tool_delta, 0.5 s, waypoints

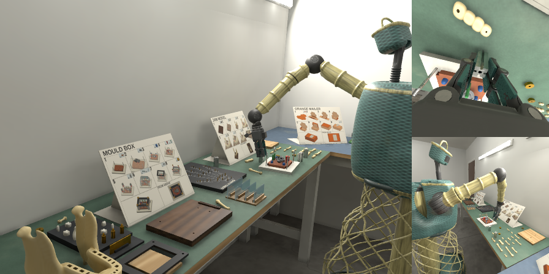R 365 570 2098, 23 97 -12, 47 0 88, 23. Base. Camera 1487, 1 22 97, 100 -4 0

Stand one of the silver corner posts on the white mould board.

R489500461500500500477 B500500500
